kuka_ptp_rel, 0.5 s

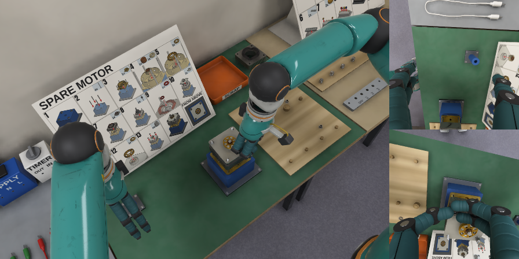R joints 125 58 -70 108 102 -93 -10, 478 -70 126, 9 5 -100, 1 100 5, 0, tips 0 -9 129, 12 4 128, -12 10 132. L joints 132 64 -82 74 -73 101 25, 596 225 172, 0 0 -100, 97 -25 0, 126, tips 0 76 146, 12 -74 147, -12 -74 147. Torso joints 357. Base. Camera 277 262 778, 44 -36 -82, -75 -65 -11

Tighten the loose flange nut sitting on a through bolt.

R: PTP_REL {A1 -3.32, A2 -0.45, A3 4.68, A4 -0.60, A5 -1.72, A6 -3.14, A7 -62.15}
R: GRIP(8.1)
R: SET_thumb({thumb_x 0.0, thumb_y -3.2, thumb_z 0.3})
R: SET_index({index_x 0.0, index_y 7.0, index_z 1.0})
R: SET_middle({middle_x 0.0, middle_y 1.8, middle_z -1.0})
L: PTP_REL {A1 0.21, A2 0.02, A3 0.06, A4 -0.06, A5 0.01, A6 0.17, A7 0.00}
L: GRIP(125.8)
SET_torso({t1 -1.3})
